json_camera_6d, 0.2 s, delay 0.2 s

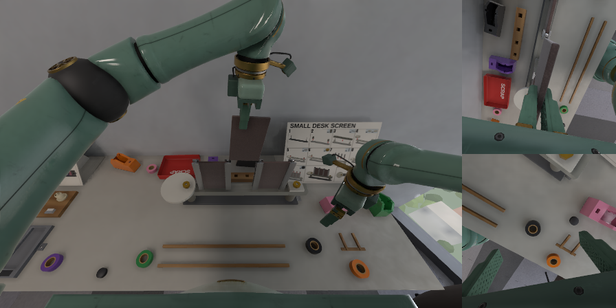R 302 156 452, 0 69 73, 70 -52 49, 110. L 32 -83 406, -6 68 73, 1 73 -68, 7. Base. Head 0 47. Camera 669, 0 -68 -73
{"right": {"position": [0.302, 0.156, 0.452], "rotation": [-0.712, -0.512, 0.480, 0.702, -0.518, 0.489], "gripper": 0.110}, "left": {"position": [0.032, -0.083, 0.406], "rotation": [0.998, 0.038, 0.049, 0.006, 0.731, -0.682], "gripper": 0.007}, "base": [0.000, 0.000, 0.000], "head": [0.001, 0.821]}

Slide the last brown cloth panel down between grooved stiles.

{"right": {"position": [0.302, 0.156, 0.452], "rotation": [-0.712, -0.512, 0.480, 0.702, -0.518, 0.489], "gripper": 0.110}, "left": {"position": [0.033, -0.077, 0.412], "rotation": [0.998, 0.035, 0.046, 0.005, 0.733, -0.680], "gripper": 0.000}, "base": [0.000, 0.000, 0.000], "head": [0.000, 0.820]}
